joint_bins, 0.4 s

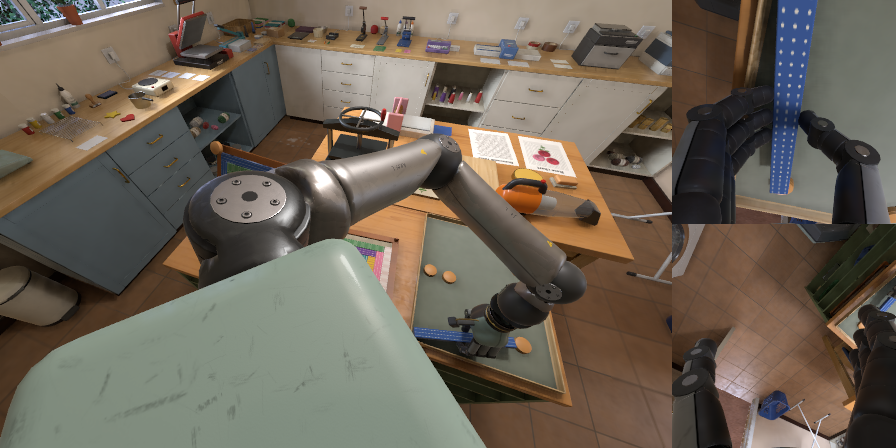R joints -3 135 20 123 -72 44 50, 391 -359 442, 0 0 -100, 0 100 0, 126, tips 0 -75 145, 23 74 147, 0 74 147, -23 74 147. L joints 80 18 -106 94 -71 -10 43, 464 44 53, -2 -3 -100, 54 84 -4, 23, tips 0 23 146, 23 -18 147, 0 -18 147, -23 -18 147. Torso joints 867. Base. Head 64 52. Camera 86 67 728, 27 55 -79, 90 -44 0

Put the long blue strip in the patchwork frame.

128 128 128 128 128 128 128 255 128 128 128 128 128 128 128 128 128 128 128 128 131 129 131 132 124 130 131 13 128 120 125 128 131 127 128 131 127 128 131 127 128 128 128 128 128 128
